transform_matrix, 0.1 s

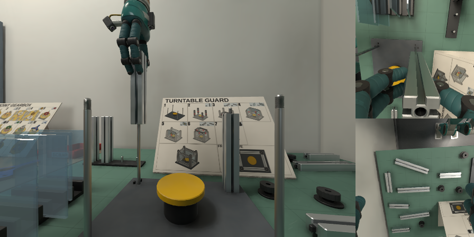R 305 -433 429, 0 0 -100, 0 100 0, 126, tips 0 -75 146, 12 74 147, -12 74 147. L 471 134 294, 1 0 -100, 100 -1 1, 16, tips 0 17 144, 12 -16 146, -12 -16 146. Base. Head 6 0. Camera 191 9 176, 100 10 0, 10 -100 0
right matrix: -1.000 0.000 0.001 0.305 0.000 1.000 0.000 -0.433 -0.001 0.000 -1.000 0.429; gripper: 0.126; thumb: 0.000 -0.075 0.146; index: 0.012 0.074 0.147; middle: -0.012 0.074 0.147
left matrix: 0.008 1.000 0.011 0.471 1.000 -0.008 -0.005 0.134 -0.005 0.011 -1.000 0.294; gripper: 0.016; thumb: 0.000 0.017 0.144; index: 0.012 -0.016 0.146; middle: -0.012 -0.016 0.146
base: 0.000 0.000 0.000
head: 0.097 0.002

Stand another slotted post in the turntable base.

left matrix: 0.008 1.000 0.011 0.471 1.000 -0.008 -0.006 0.134 -0.006 0.011 -1.000 0.289; gripper: 0.001; thumb: 0.000 -0.006 0.133; index: 0.012 0.001 0.138; middle: -0.012 0.003 0.138
